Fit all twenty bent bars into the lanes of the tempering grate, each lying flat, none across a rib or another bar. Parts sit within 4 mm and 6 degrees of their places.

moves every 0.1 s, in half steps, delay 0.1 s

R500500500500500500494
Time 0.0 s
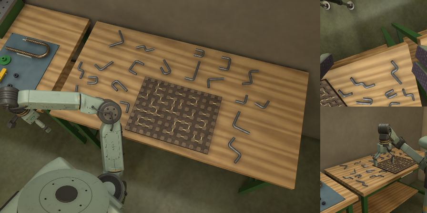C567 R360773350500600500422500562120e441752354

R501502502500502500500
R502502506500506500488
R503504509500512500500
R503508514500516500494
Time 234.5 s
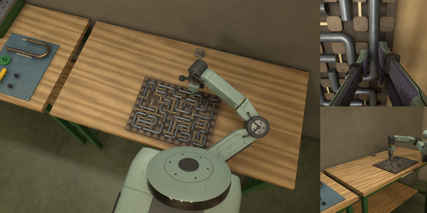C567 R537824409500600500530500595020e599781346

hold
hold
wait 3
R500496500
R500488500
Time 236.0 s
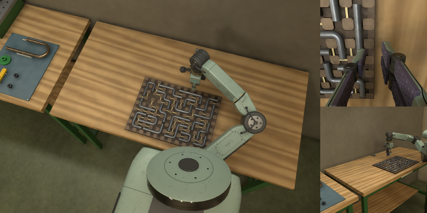C567 R538814420500600499530501595025e593776352

R508496586502500499505
R512498591502502499504
R514500592
R513502589
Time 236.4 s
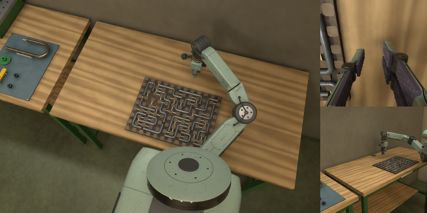C567 R540814437499600499531501595029e586776361

R511500589
R512500593
R512502591
R509506583
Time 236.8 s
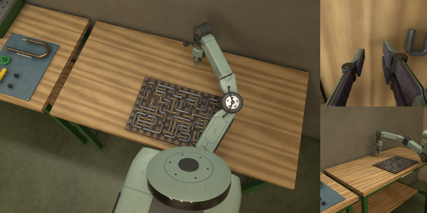C567 R543814456499600499531501595029e573776372

R507510570
R507514557
R508518542
R505522528
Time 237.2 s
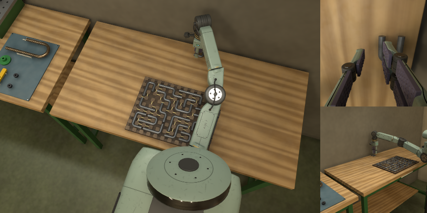C567 R544817471499600499531501595029e552778384

R503514514
hold
R501500502
hold
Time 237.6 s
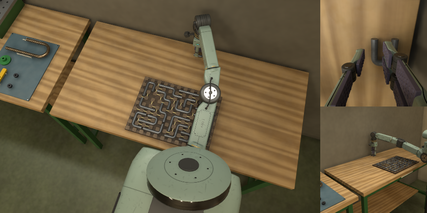C567 R545819472500600500531500595029e550779385

hold
R498508501500500500495
R496514501
R497520503
R497524503500502500500
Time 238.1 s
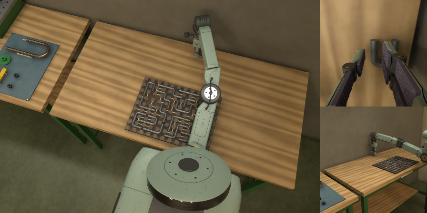C567 R544820473500600500531500595024e551780385

R496522501
R498518501
R500514500
R500508500
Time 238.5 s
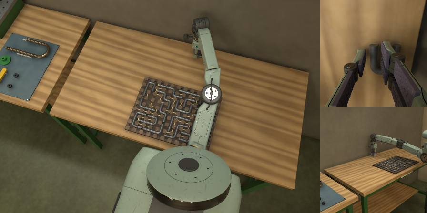C567 R544825473500600500531500595024e552782385

hold
R500500500
R500500500500500500476
hold
hold
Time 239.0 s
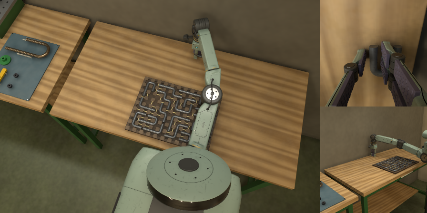C567 R544826473500600500531500595024e553783385

hold
hold
hold
hold
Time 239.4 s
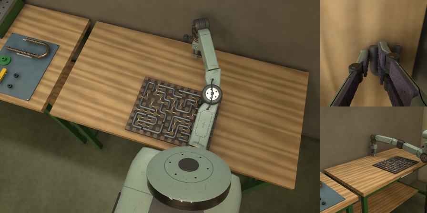C567 R544826473500600500531500595013e553783385

hold
hold
hold
R500494500
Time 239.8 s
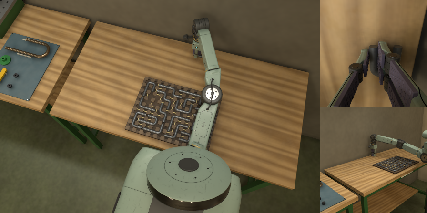C567 R544826473500600500531500595013e553783385

R501488502
R498476501
R497466499
R496460493499496498500
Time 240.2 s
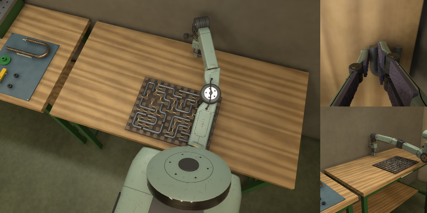C567 R544823473500600500531500595013e551781385

R493462485499492498500
R482468479500486500500
R476476468500480500500
R466484456500474500500
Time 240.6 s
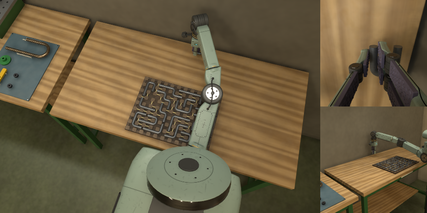C567 R541815470500600500524500597013e552777384

R459490446500470500500
R454496439498466501500
R454498438498464501500
R451498436498462501500
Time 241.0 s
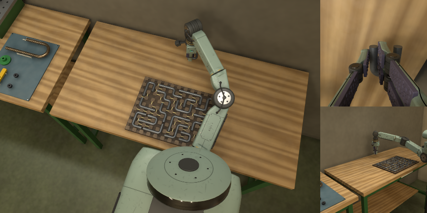C567 R532814458501600501500499600013e564776378

R454498439499464503500
R452500438497462503500
R452502438498462501500
R452502438498464501500
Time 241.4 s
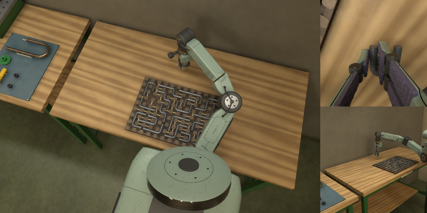C567 R522814444500600500473500596013e572776373

R452500440498464501500e513492487
R453500442498464501500e508478485
R452500440498464501500
R452500438498464501500
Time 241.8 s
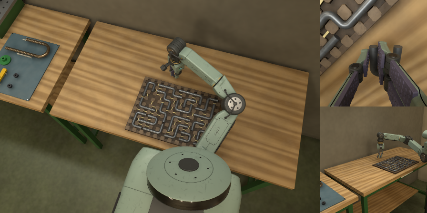C567 R510814429501600500445500583013e575773370

R450498441498462501500
R452498440500462500500
R454498439500464500500
R454498439498464501500
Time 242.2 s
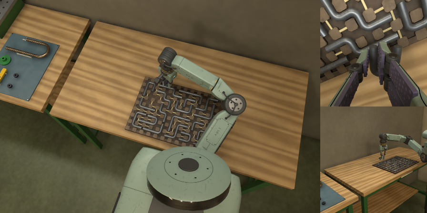C567 R501814418501600501426500567013e575773370

R454500439498464501500
R456502443498466501500
R459504446498468501500
R463508453500472500500
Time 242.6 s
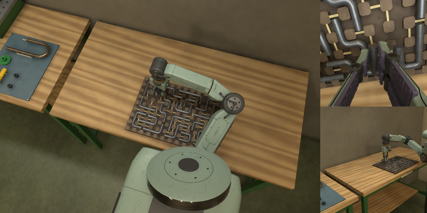C567 R492814405501600500411501546013e573774371

R471512463500478500500
R480516473499484503500
R488516483499490503500
R493510492
